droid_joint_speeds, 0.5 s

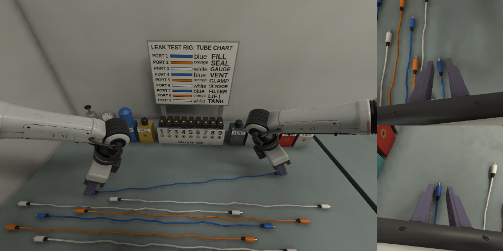R joints 100 31 -124 88 -102 87 -38, 515 -329 39, 6 -55 -84, -99 -10 0, 26. L joints 103 33 -127 99 -95 90 -19, 443 317 39, -6 54 -84, 99 11 1, 26. Torso joints 385. Base. Head 0 38. Camera 156 0 516, 79 0 -62, 0 -100 0

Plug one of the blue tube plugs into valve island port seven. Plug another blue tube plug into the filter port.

[-0.08, -0.03, -0.02, -0.05, -0.04, -0.06, 0.03, 0.80, -0.10, -0.02, 0.00, -0.06, -0.06, -0.04, 0.01, 0.80, 0.002, 0.000, 0.000, 0.000, 0.00, 0.00]
